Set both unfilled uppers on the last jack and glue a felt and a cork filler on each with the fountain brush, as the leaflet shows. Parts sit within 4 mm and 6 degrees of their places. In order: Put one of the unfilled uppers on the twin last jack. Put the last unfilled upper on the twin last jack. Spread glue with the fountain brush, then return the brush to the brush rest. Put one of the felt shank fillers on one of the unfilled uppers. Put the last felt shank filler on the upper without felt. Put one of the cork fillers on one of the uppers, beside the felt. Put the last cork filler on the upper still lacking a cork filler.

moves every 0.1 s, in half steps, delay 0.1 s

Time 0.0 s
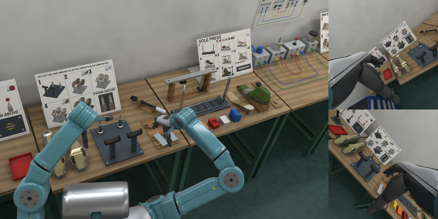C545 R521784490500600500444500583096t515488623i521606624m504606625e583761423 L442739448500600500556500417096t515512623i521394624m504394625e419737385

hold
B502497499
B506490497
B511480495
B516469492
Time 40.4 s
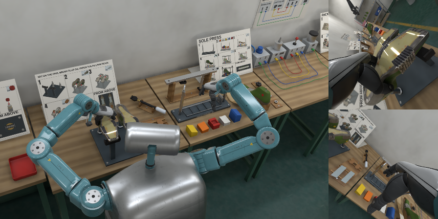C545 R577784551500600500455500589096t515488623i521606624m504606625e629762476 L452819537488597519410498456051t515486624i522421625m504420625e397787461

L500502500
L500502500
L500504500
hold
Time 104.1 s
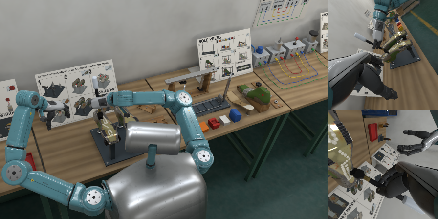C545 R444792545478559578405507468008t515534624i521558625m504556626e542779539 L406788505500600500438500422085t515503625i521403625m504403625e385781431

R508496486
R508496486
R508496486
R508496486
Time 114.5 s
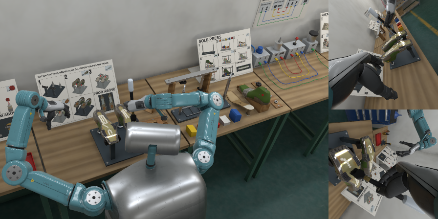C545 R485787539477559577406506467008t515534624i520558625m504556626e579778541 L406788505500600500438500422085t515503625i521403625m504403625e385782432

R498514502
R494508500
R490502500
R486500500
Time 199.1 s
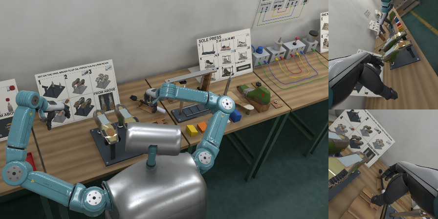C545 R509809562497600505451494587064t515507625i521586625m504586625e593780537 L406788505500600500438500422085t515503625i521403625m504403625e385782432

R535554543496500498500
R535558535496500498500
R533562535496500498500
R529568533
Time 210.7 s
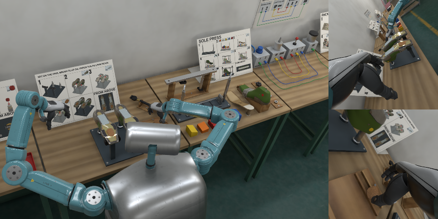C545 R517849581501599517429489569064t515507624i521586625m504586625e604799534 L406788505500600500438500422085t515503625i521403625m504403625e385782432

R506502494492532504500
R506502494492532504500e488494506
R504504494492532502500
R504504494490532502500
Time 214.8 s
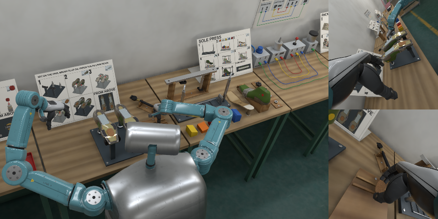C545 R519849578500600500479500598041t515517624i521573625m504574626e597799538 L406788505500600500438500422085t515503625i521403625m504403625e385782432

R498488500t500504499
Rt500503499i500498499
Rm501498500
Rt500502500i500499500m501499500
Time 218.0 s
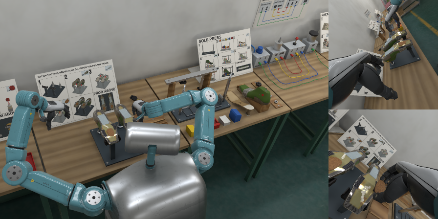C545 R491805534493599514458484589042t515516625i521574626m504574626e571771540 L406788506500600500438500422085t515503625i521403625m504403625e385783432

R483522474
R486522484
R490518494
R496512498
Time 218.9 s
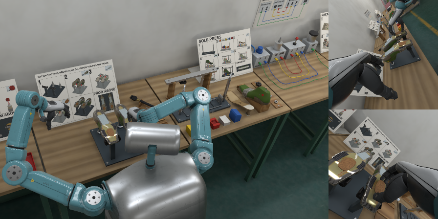C545 R487810529492599514457484589042t515516625i521574626m504574626e563772540 L406788505500600500438500422085t515503625i521403625m504403625e385782432

hold
R502504500
R502508502500502500500
hold
R500504502500502500500
hold
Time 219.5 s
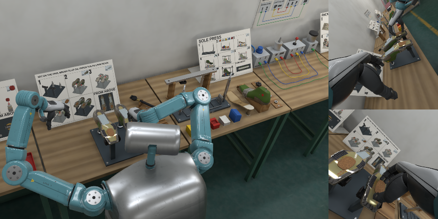C545 R487811530492599514458484589042t515516625i521574626m504574626e563773540 L406788505500600500438500422085t515503625i521403625m504403625e385782432

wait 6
Rt500501500i500499500
Rt501500500i500499500m500499500
Rt500499500i500501500m500501500
Rt500498500i500502500m500502500
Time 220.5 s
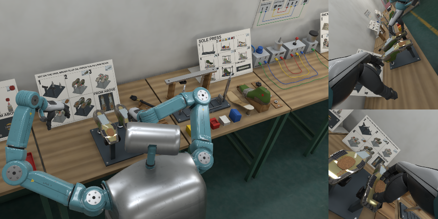C545 R487812530492599515459484590043t516515625i521573626m504573626e563773540 L406788505500600500438500422085t515503625i521403625m504403625e385782432

Rt500497500i500503500m500503500
Rt500497500i500505500m500505500
Rt500496500i500507500m500507500
Rt500498500
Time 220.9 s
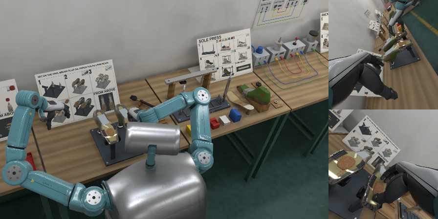C545 R487812530492599515459484590050t515513625i521578626m504578626e563773540 L406788505500600500438500422085t515503625i521403625m504403625e385782432

hold
hold
Rt500501500
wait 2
R500494498
R500488498
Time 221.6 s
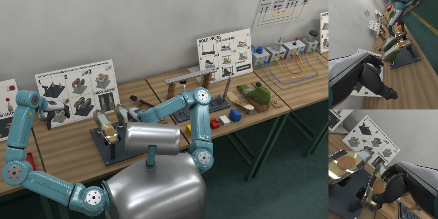C545 R487812530492599514459484590055t515512625i521582626m504582626e563773541 L406788505500600500438500422085t515503625i521403625m504403625e385782432

R502486498e506482494
R502486498
hold
hold
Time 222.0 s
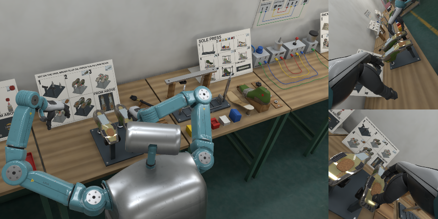C545 R488809529492599515459483590055t515512625i521582626m504582626e564770539 L406788505500600500438500422085t515503625i521403625m504403625e385782432

hold
hold
hold
hold
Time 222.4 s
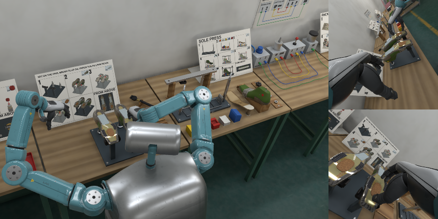C545 R488809529492599515459484590055t515512625i521582626m504582626e564770539 L406788505500600500438500422085t515503625i521403625m504403625e385782432

R500504502504500502500
R502508502506500504500
R502510502506500504500
R502510502506500504500e504498500
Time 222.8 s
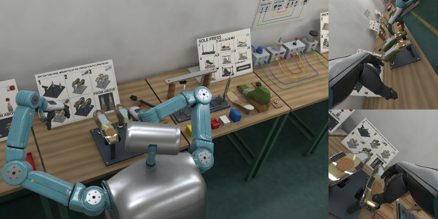C545 R488810530491598517459480589055t515512625i521582626m504582626e564770540 L406788505500600500438500422085t515503625i521403625m504403625e385782432

R502508502
R502506500504500502500
hold
R498502502
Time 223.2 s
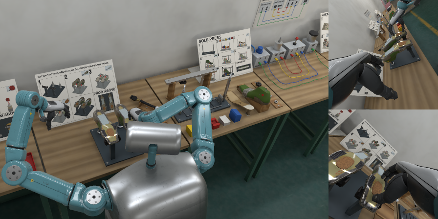C545 R488811530489597521459477588055t515512625i521582626m504582626e564770540 L406788505500600500438500422085t515503625i521403625m504403625e385781431

hold
hold
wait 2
R498500502
R498498504
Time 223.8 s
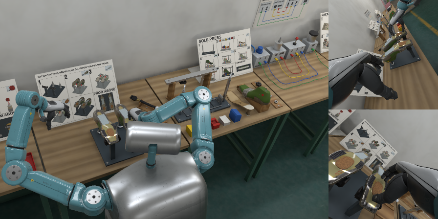C545 R488811530489597521459476588055t515512625i521582626m504582626e564770540 L406788505500600500438500422085t515503625i521403625m504403625e385781431

hold
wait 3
R500498500
R502496498
R500492496496500498500
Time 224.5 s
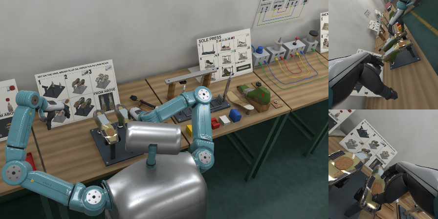C545 R488811531489597521459477588055t515512625i521582626m504582626e564770540 L406788505500600500438500422085t515503625i521403625m504403625e385781431

R500492496492500496500
R500492496492500496500
R500490496494500496500
R498492498496500498500
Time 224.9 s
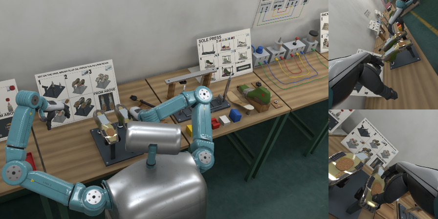C545 R488809530491598516459481589055t515512625i521582626m504582626e564770539 L406788505500600500438500422085t515503625i521403625m504403625e385781431

hold
hold
hold
R502500500t500504500i500495500m500494500
R502502500
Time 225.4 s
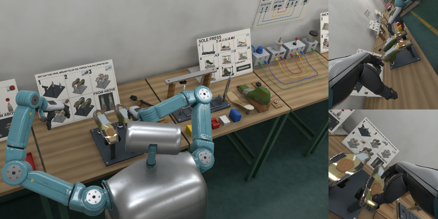C545 R488808529492599515459483590055t515512625i521582626m504582626e564769539 L406788505500600500438500422085t515503625i521403625m504403625e385781431

R502502500t500504500i500495500m500494500
R502502498t500504500i500494500m500494500
R500504498t500504500i500494500m500494500
R500504498t500505500i500494500m500494500
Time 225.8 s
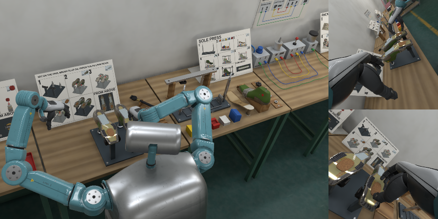C545 R488809529492599515459483590042t515517625i521574626m504574626e564769539 L406788505500600500438500422085t515503625i521403625m504403625e385781431

R500506500t500505500i500494500m500494500
R500508500t500506500i500494500m500494500
R500508500t500506500i500494500m500494500
R500508500t500506499i500493499m500494499
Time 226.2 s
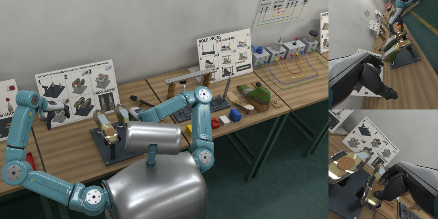C545 R488810529492599515459483590028t516523625i521567626m504566626e564770540 L406788505500600500438500422085t515503625i521403625m504403625e385781431

R500506500t499507499i500493499m500494499
R500506500i500494500m500494500
R498504502t500504500m500495500
R498504502t500503500i500496500m500495500
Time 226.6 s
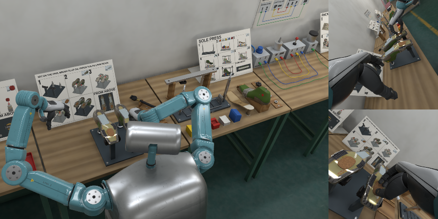C545 R488811529491599515459483590013t515530624i521559625m504558625e564771540 L406788505500600500438500422085t515503625i521403625m504403625e385781431

R498506502t500504500i500494500m500495500
R498508502t500504500m500495500
R500510502t500504500i500494500m500496500
R502512500t500504500
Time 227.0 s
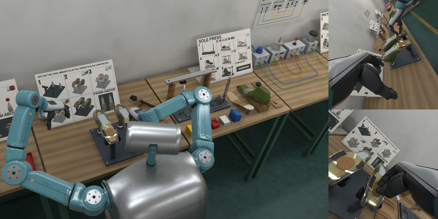C545 R488811530491598515459482590003t515535624i521554626m504552625e564771540 L406788505500600500438500422085t515503625i521403625m504403625e385781431

R502514500t500504500
R500516500t500505500
Rt500505500
Rt500502500i500497499
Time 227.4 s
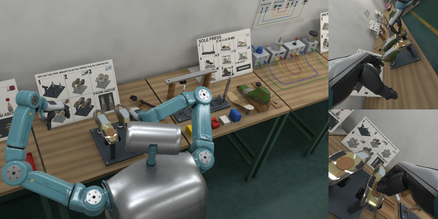C545 R488811530490598516459482590000t515539625i521552626m504551625e564771540 L406788505500600500438500422085t515503625i521403625m504403625e385781431

R500516500t501510496i499491496m500497498
Rt502517493i499486494m500494497
Rt503525488i498482491m501492495
Ri498484492m501493497
hold
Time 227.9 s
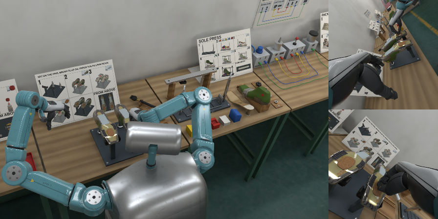C545 R488811530491598515459482590000t515543623i522549625m504547624e564771540 L406788505500600500438500422085t515503625i521403625m504403625e385781431

hold
Rt504522490
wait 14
R502504502
R502494500
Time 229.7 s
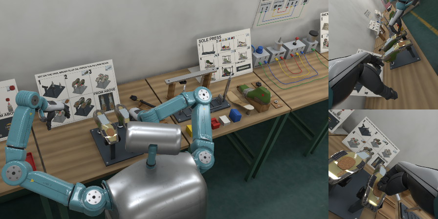C545 R488812530491598515459482590000t514543623i521549625m505548624e564771540 L406788505500600500438500422085t515503625i521403625m504403625e385781431

R504478498
R504464496
R502474496
R500490498
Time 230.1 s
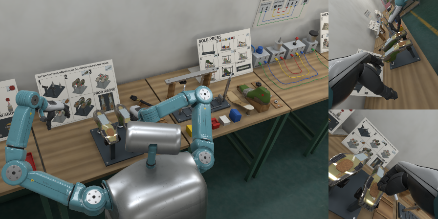C545 R488806529491599515459483590000t514543623i521549625m505547624e565769539 L406788505500600500438500422085t515503625i521403625m504403625e385781431

R500500500
hold
R502496502t504521490i499485493m500495497
R512478506498494498500t502506498i500500499m499508501
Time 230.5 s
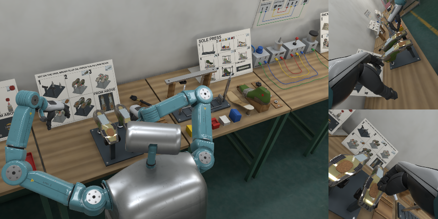C545 R488806529492599515459483590000t514543623i521549625m505547624e564769539 L406788505500600500438500422085t515503625i521403625m504403625e385781431

R522460512498488498500t501475504i502529504m499534504e544488493
R534456519496484496500t500457503i502542502m499545502
R542458523496482496500t501454501i500543499m500542499
R547464527496480496500t501470497i500526496
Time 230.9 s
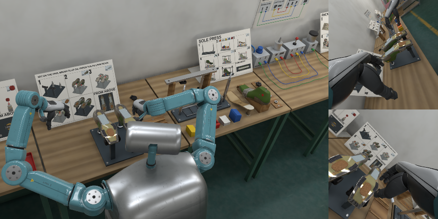C545 R494798532493599512450486586056t514514627i522583629m504585628e573767538 L406788505500600500438500422085t515503625i521403625m504403625e385781431

R547466529496480496500
R547470531494480496500i500504499
R545474533494480496500
R541482529496482496500
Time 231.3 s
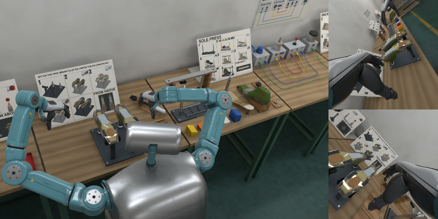C545 R504791538494600507438490578093t515493624i521601625m504601625e587771536 L406788505500600500438500422085t515503625i521403625m504403625e385781431

R534486523498486496500
R524492518498492498500
R514496512500496500500
R506498506500498500500
